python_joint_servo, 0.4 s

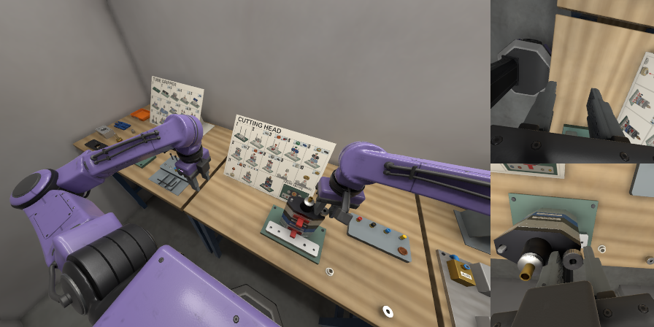R joints 133 23 56 109 -32 -79 74, 430 -55 204, 0 0 -100, 27 -96 0, 31. L joints 151 98 42 137 -37 -131 1, 335 335 201, 0 0 -100, 100 0 0, 42. Torso joints 786. Base. Camera 119 39 651, 59 33 -73, 49 -87 0
right.servo_j([2.319, 0.394, 0.974, 1.903, -0.567, -1.382, 1.284])
right.gripper.move(0.031)
left.servo_j([2.643, 1.705, 0.741, 2.397, -0.640, -2.291, 0.025])
left.gripper.move(0.042)
torso.move(0.786)
base.move(0.000, 0.000, 0.000)

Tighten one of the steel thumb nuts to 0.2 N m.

right.servo_j([2.116, 0.494, 1.184, 1.903, -0.675, -1.585, 0.420])
left.servo_j([2.644, 1.702, 0.743, 2.396, -0.635, -2.293, 0.028])
torso.move(0.785)
